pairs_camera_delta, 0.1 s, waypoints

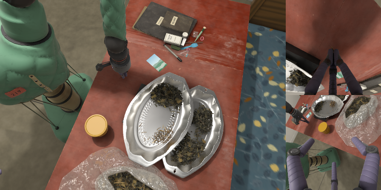R -389 256 489, 67 -12 73, 50 80 -33, 102. L -92 -97 847, 1 37 93, -67 -69 28, 4. Camera 805, 1 -36 -93

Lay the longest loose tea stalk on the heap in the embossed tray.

R: position x=+0 y=+0 z=+0 rotation rx=+0.0 ry=+0.1 rz=+0.0 | L: position x=+25 y=+19 z=-67 rotation rx=-6.2 ry=+8.9 rz=-3.4 grip=-4
